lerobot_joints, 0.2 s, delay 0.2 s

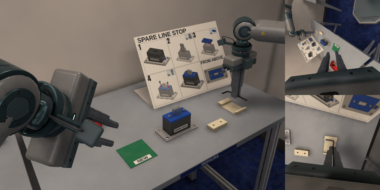R joints 125 87 -119 113 -86 96 44, 437 -554 59, -1 0 -100, -32 -95 0, 5. L joints 88 52 -47 133 -70 75 -78, 440 103 281, 18 -68 -71, -18 68 -71, 24. Torso joints 606. Base. Camera 122 359 586, 57 -65 -49, -77 -64 -5
{"right_j1.pos": 125.3, "right_j2.pos": 87.3, "right_j3.pos": -118.9, "right_j4.pos": 112.6, "right_j5.pos": -85.9, "right_j6.pos": 95.7, "right_j7.pos": 43.6, "right_grip.pos": 4, "left_j1.pos": 88.0, "left_j2.pos": 52.3, "left_j3.pos": -47.3, "left_j4.pos": 132.9, "left_j5.pos": -70.0, "left_j6.pos": 75.5, "left_j7.pos": -78.1, "left_grip.pos": 19, "t1.pos": 605.6, "forward.pos": 0.0, "left.pos": 0.0, "turn_left.pos": 0.0}

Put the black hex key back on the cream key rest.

{"right_j1.pos": 122.6, "right_j2.pos": 87.9, "right_j3.pos": -119.8, "right_j4.pos": 113.3, "right_j5.pos": -87.9, "right_j6.pos": 92.1, "right_j7.pos": 43.7, "right_grip.pos": 0, "left_j1.pos": 88.0, "left_j2.pos": 52.3, "left_j3.pos": -47.3, "left_j4.pos": 132.9, "left_j5.pos": -70.0, "left_j6.pos": 75.5, "left_j7.pos": -78.1, "left_grip.pos": 19, "t1.pos": 605.7, "forward.pos": -0.1, "left.pos": 0.0, "turn_left.pos": 0.0}
